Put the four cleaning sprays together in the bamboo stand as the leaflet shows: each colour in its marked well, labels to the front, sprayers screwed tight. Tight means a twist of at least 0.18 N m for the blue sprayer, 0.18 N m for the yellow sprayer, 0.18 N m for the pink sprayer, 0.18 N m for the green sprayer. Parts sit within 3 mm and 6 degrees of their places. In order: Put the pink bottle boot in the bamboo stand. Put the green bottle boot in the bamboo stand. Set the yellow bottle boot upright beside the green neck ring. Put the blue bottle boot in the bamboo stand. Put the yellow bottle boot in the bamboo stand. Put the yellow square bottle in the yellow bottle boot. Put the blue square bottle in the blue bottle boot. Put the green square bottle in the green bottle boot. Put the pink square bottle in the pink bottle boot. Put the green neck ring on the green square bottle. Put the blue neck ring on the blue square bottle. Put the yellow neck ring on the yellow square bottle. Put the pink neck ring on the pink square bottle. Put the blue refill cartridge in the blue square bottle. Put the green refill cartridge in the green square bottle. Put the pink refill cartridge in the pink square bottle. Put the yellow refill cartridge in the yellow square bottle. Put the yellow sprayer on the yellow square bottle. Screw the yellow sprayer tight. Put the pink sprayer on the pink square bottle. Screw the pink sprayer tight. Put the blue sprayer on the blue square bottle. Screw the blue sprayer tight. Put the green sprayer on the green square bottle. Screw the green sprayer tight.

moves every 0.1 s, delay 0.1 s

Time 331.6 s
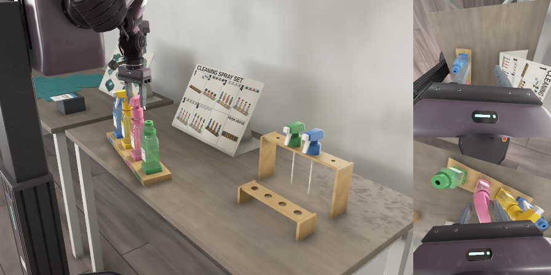C523 R440615586500600500416500554048e472485553 L428589674500600499588501547058e358501657

R500500498500500500460
R500500499500500500460
R500499499500500500460
R500499498
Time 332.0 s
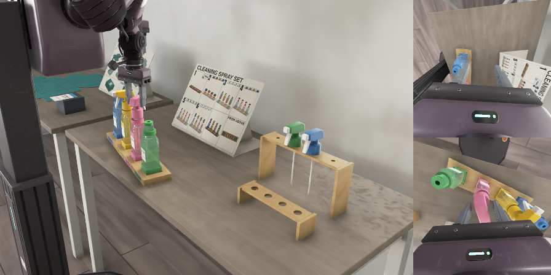C523 R440615586500600500416500554048e472485553 L428589674500600499588501547058e358501657

R500499498500500500460
hold
hold
hold
R499500498500512500500
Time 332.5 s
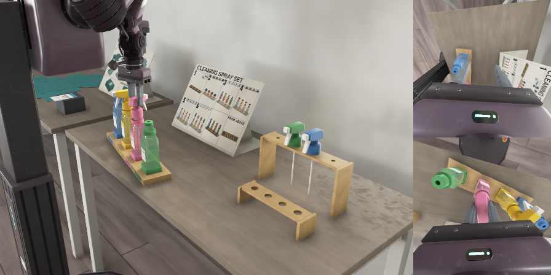C523 R440615586500600500416500554023e472485553 L427589674500600499588501547058e358501657

R499500498500534500500
R500500498500547500500
R500500499500551500500
R500500499500552500500
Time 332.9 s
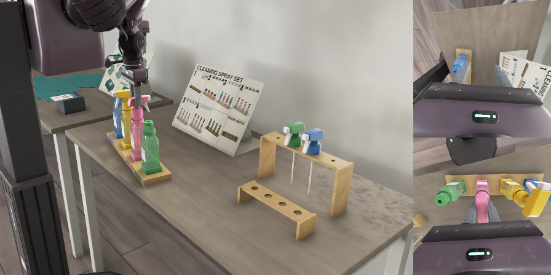C523 R440615586500600500456500590023e477488553 L427589674500600499588500548058e358501657

R500500498500552500500
R500500498500552500500
R500500498500552500500
R500500498500552500500e510514499
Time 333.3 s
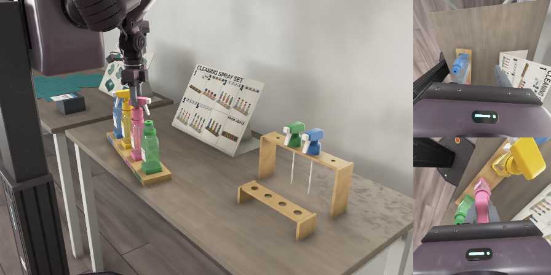C523 R440615586500600501543500590023e485497551 L427589674500600499588501547058e358501657

R500500498500552500500
R500500498500552500500
R500500498500551500500
R500500498499551500500
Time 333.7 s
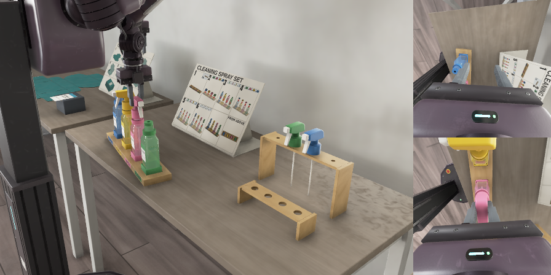C523 R440616586500600501591500541023e489502550 L427589674500600499588500547058e358501657

R500500498499552500500e506514499
R499500497500552500500
R499500497500552500500
R499500498499552500500
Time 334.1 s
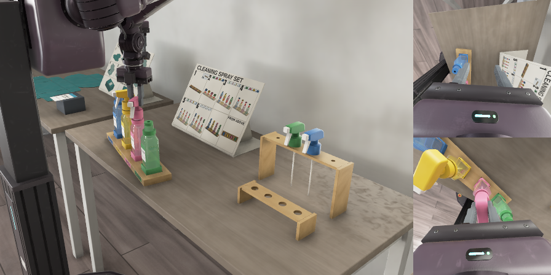C523 R440616586501600501589500454023e493511549 L427589674500600499588501547058e358501657

R500500498499552500500
R500500498499552500500e503513499
R500500498499552501500
R499500498499552500500e503508499
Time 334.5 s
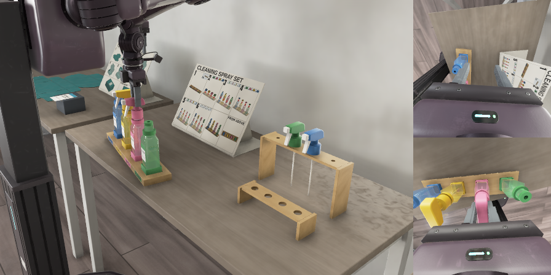C523 R441616586500600500528500404023e495517548 L427589674500600499588501548058e358501657

R499500498500552500500e498500502
R499500498500552500500
R499500498500552501500e502501498
R499500498500552501500e501499499
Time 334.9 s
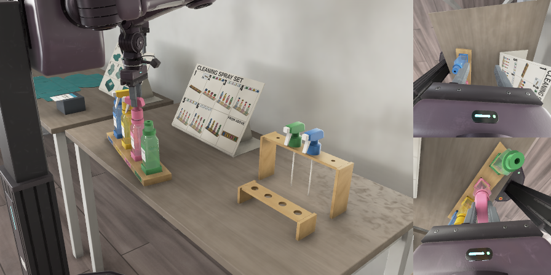C523 R440616586500600500450500413023e496518548 L427589674500600499588501547058e358501657

R499500498500552501500e501500499
R499500499500552501500e501499499
R499500499500551501500
R499500498500552500500e504513497
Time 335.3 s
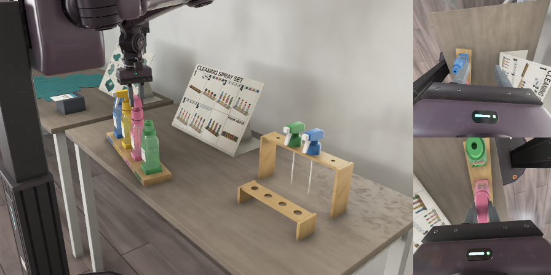C523 R440616586500600500406500466023e496517548 L427589674500600499588501548058e358501657

R499500498500552501500
R500500498500540501500
R500500499500519501500
hold
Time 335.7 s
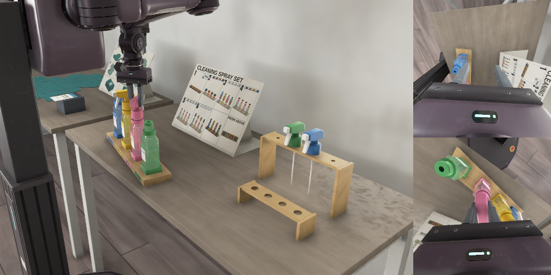C523 R440616586500600500405500530023e497523547 L428589674500600499588501548058e358501657

hold
hold
R499500498500500500525
hold
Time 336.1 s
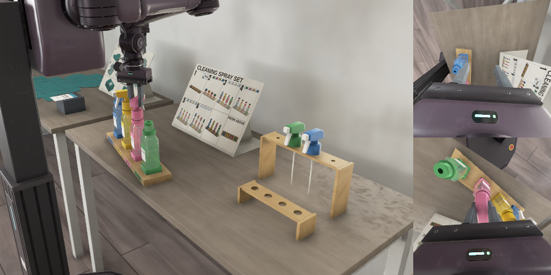C523 R440616586500600500405500531023e497523546 L427589674500600499588501547058e358501657

hold
hold
hold
hold
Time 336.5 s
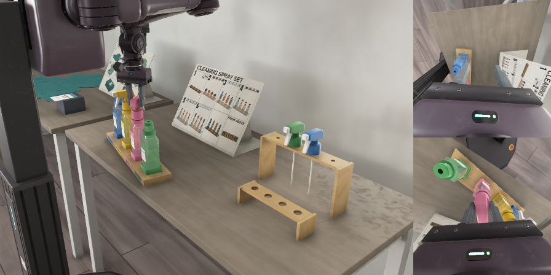C523 R440616586500600500405500531040e497523547 L428589674500600499588501548058e358501657

hold
hold
R500491499500496500500e500487500
R500477498501490500500e500474498
R499475498501477500500e499476498
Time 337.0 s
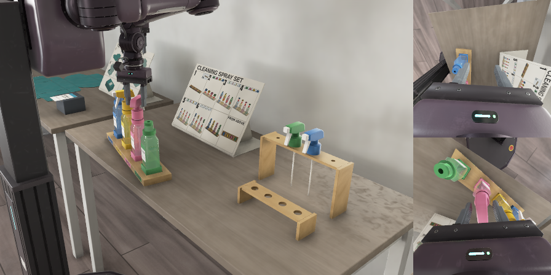C523 R440613586500600500404500527048e497518546 L428589674500600499588501547058e358501657

R499487498500460500500e496483501 L499499498
R500497498500450500500e495487502
R500500499500448500500
R500500499500447500500
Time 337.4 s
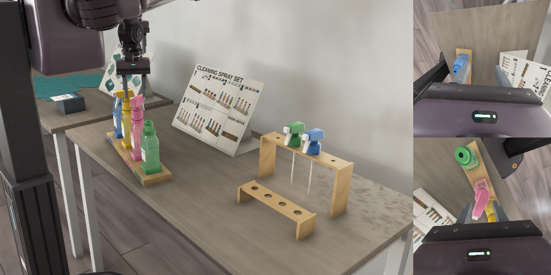C523 R440608586500600500406500465048e495511547 L427589674500600499588501547058e358501657

R500499498500447500500e494485502
R500499498501447500500
R500499498501446500500
R499499498500447500500e493486502
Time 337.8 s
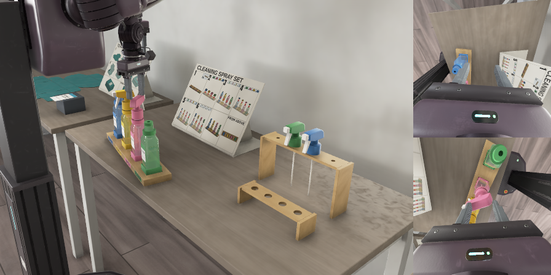C523 R440608586500600500452500412048e494506547 L427589674500600499588501547058e358501657

R500500499500447500500
R500500499500447500500
R500499498500447500500e491484502
R500499498501447500500
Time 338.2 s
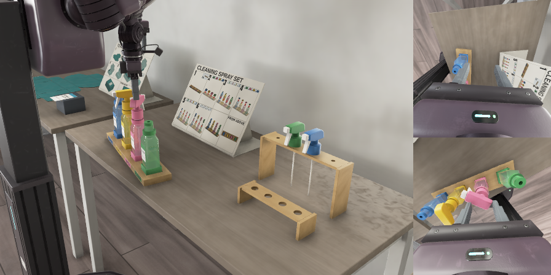C523 R440608586500600499542499409048e489498548 L427589674500600499588501547058e358501657

R500499498501447500500
R500499498500447500500e489486502
R500499499500447500500
R500500499500447500500
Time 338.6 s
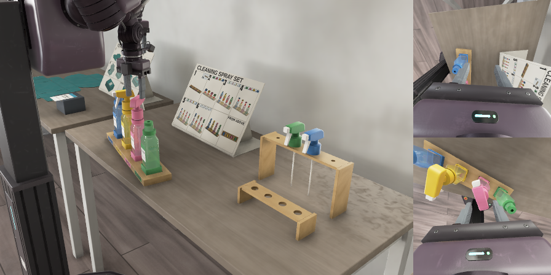C523 R440608586500600500595500469048e485491549 L427589674500600499588501547058e358501657

R500500499500447500500e486486502
R500499498500446500500
R499499498500447500500
R499499498500447501500e486487502
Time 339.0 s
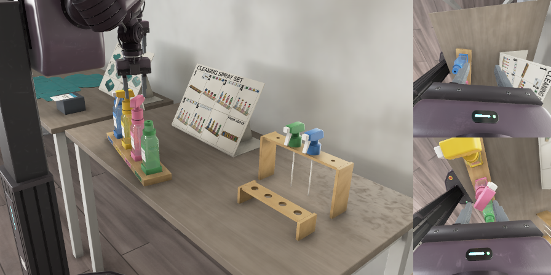C523 R440608586501600500592500540048e480487549 L427589674500600499588501548058e358501657

R500499498500447501500
R501500499501447500500e491493501
R500500499501447500500e500501500
R500499499500447500500e503503500
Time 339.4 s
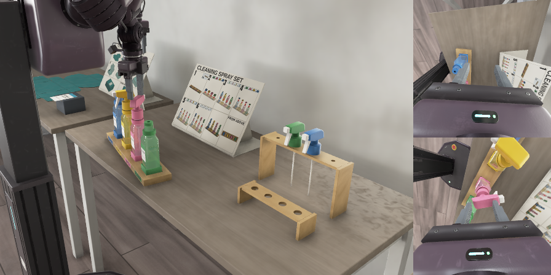C523 R440608586500600500524500597048e475482549 L427589674500600499588501547058e358501657

R500499498500447500500e501502501
R500500498500447500500
R499500498500446500500
R499504499500454500500
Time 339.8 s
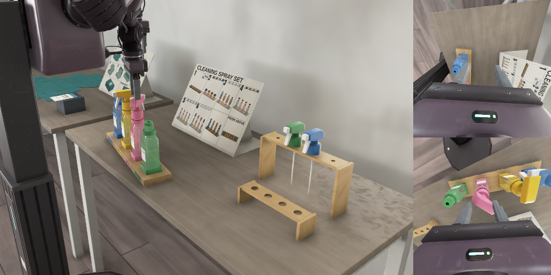C523 R440608586500600500454500589048e474481549 L428589674500600499588501547058e358501657

R499513499500469500500
R500517499500480500500e502515510
R501516498500486500500e507517508
R501510498500491500500e503510506
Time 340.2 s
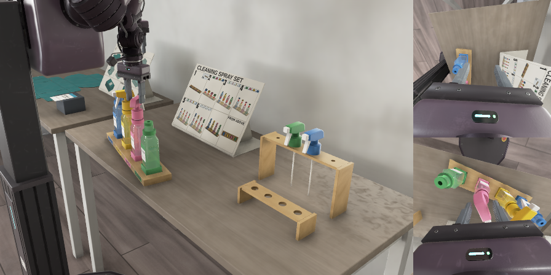C523 R440614586500600500414500551048e471484553 L427589674500600499588501548058e358501657

hold
R499500498
hold
hold
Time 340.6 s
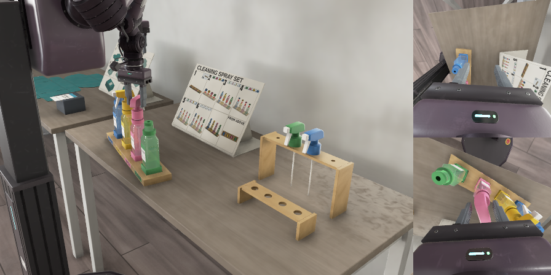C523 R440616586500600500411500546048e471485554 L428589674500600499588501547058e358501657

R500500499500500500460
R500500498500500500460
R500499498501500500460
hold
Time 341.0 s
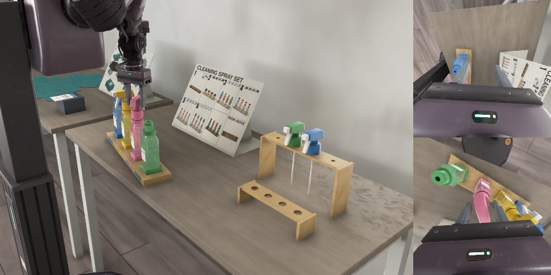C523 R440616586500600500411500546048e471485554 L428589674500600499588501547058e358501657

R500499499500500500460
hold
hold
hold
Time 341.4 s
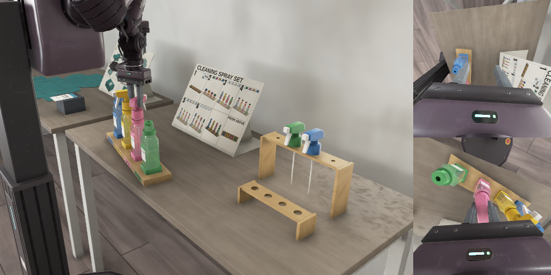C523 R440616586500600500411500546023e471485554 L427589674500600499588501547058e358501657

R499500498500511500500
R499500498500532500500
R500500498500546500500
R501500498500550500500e527523496
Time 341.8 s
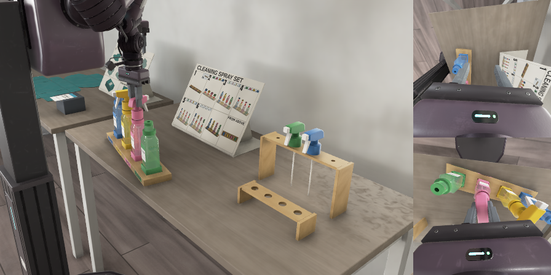C523 R440616586500600500431500572023e473486554 L427589674500600499588500548058e358501657

R501500498500551500500
R501500498500551500500
R500500498500550500500
R500500498500551500500
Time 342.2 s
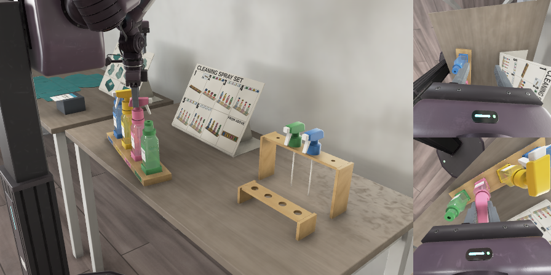C523 R440616586500600501502499600023e483495552 L428589674500600499588501547058e358501657

R500500498500551500500
R500500498499550500500
R500500498499551500500
R500500497499551500500
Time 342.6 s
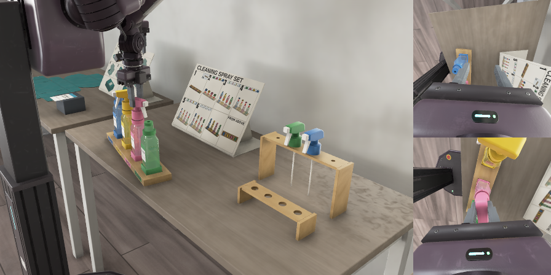C523 R440616586500600501579499562023e490504550 L427589674500600499588501548058e358501657

R500500497499550500500
R499500497499550500500e503509500
R499500497499551500500
R499500497499551500500e503511500
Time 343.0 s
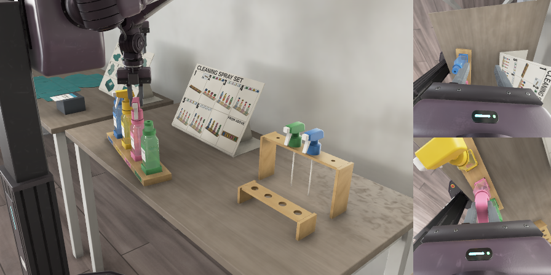C523 R440616586500600501599500488023e493510549 L427589674500600499588501547058e358501657

R499500498499550501500
R500500498499550501500
R499500498499545501500
R499500498499535501500
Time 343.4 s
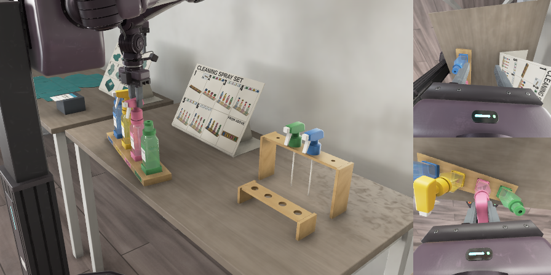C523 R440616586501600501571500429023e494514549 L427589674500600499588501547058e358501657

R499500498499524501500
R499500498499515501500
R499500497499509501500
hold
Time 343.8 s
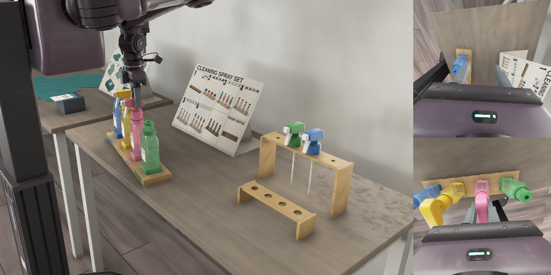C523 R440616586501600500545500411023e495518548 L427589674500600499588501547058e358501657

hold
R498500497499503501500
R498500497499504501500
hold
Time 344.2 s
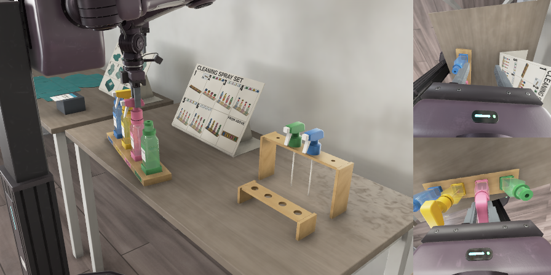C523 R440616586501600500541500409023e496518548 L427589674500600499588501548058e358501657

hold
R499500498499502501527 L499499498500500500492
hold
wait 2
R499500498
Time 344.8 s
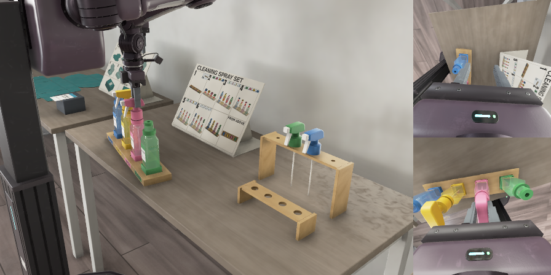C523 R440616586500600500541500409029e496518548 L427589674500600499588501547050e358501657

hold
R500497499500500500500
R500484499e500484498
R501471498e498468496
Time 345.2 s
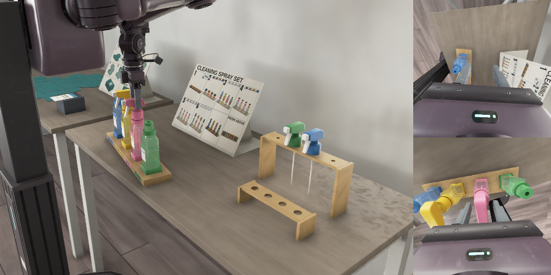C523 R440616586500600499540500408050e496518548 L427589674500600499588501547050e358501657

R509466493e504467486
R520468488e512474475
R533478482e520484464
R544489477
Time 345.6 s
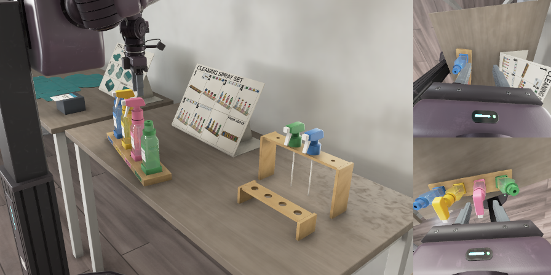C523 R444603584500600500540500408050e498505541 L427589674500600499588501548050e358501657

R548496475 L501499498
R547498475
R546498475
R546497476
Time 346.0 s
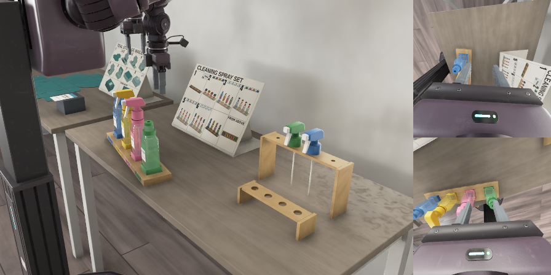C523 R468600572499600500540500408050e509503515 L428589674500600499588501547050e358501657

R546497475e506499455
R547498475e503499457
R548498475e501503460
R548498475e499503464
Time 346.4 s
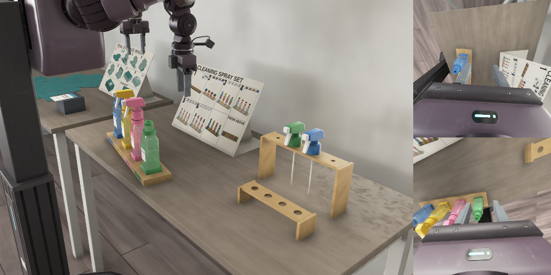C523 R489599562499600500540500408050e511503494 L427589674500600499588501547050e358501657

R547498475e497503469
R546498476e496504473
R546498476e496504478
R547497476e496503482
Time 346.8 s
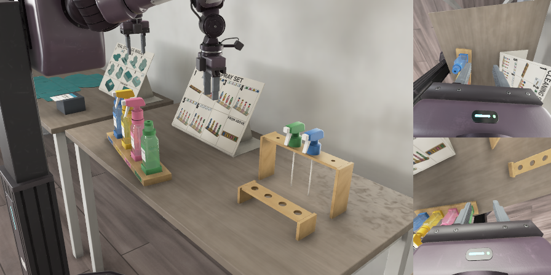C523 R510598552499600500540500408050e509505480 L428589674500600499588501548050e358501657

R547498476
R545498476500500500500
R538498480
R529499484
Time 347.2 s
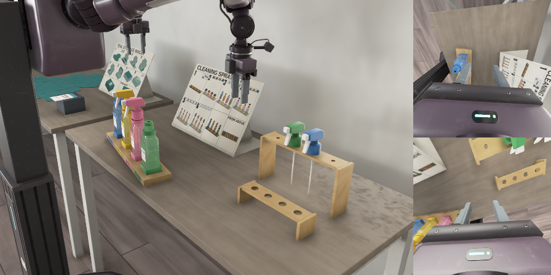C523 R531597541499600500540500408050e508507474 L428589674500600499588501547050e358501657

R515499491
hold
hold
hold
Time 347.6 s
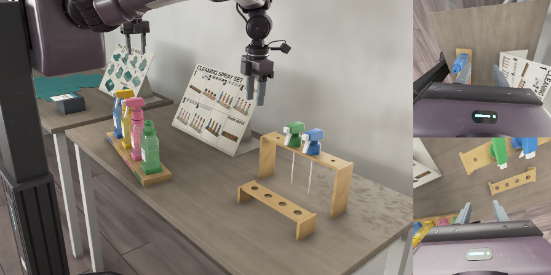C523 R537597538499600500540500408050e508507474 L428589674500600499588501547050e358501657

hold
hold
R499499500 L500499498
R498499501
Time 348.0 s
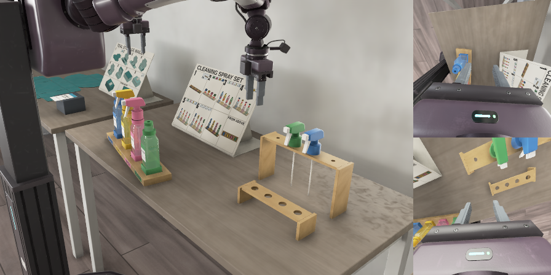C523 R537597539499600500540500408050e508507474 L428589674500600499588501548050e358501657

hold
hold
hold
B500498500
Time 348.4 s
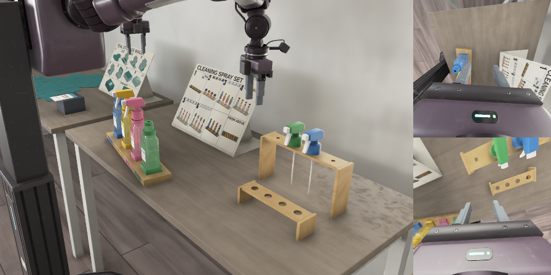C523 R537597539499600500540500408050e508507474 L428589673500600499588501547050e358501657

B501493500
B502485500
B503476500
B503469500
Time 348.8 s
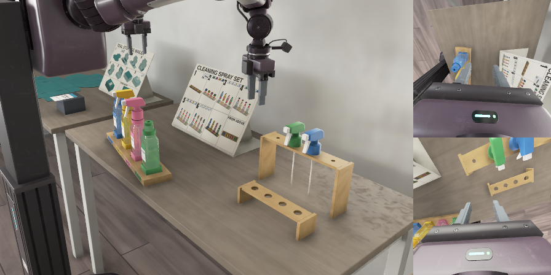C523 R540597536500600499540499408050e512507470 L431589670500600499588501548050e362501652

B504463500
B505457500
B505451501
B506447501
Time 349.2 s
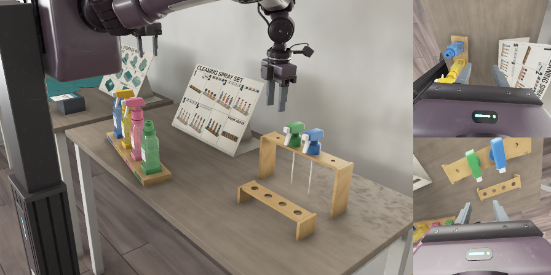C523 R555597521499600500540500408050e526507456 L446589656500600499588501548050e376501639

B507444501
B507441500
B506439500
B507439501
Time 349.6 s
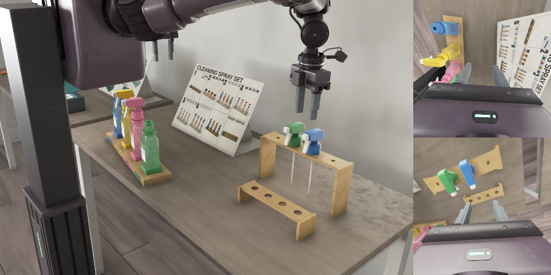C523 R574597503499600499540500408050e545507438 L464589638500600499588501548050e394501620

B507439501
B507440500
B506444500
B506448501
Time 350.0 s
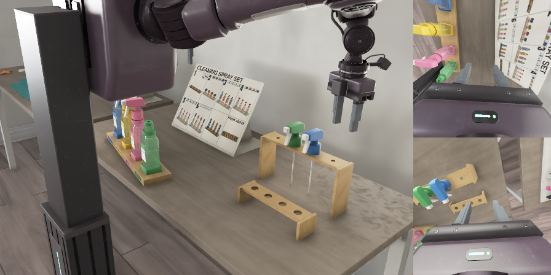C523 R591597486499600500540500408050e560507424 L481589620500600499588501548050e409501606

B505452501
B505457500
B504462500
B503469501
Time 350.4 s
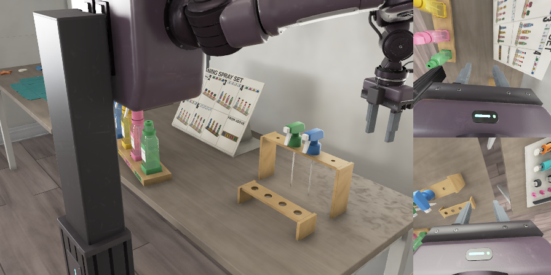C523 R607597471499600500540500409050e578507406 L497589605499600500588501548050e427501588

B503477501
B502485500
B501492500
hold
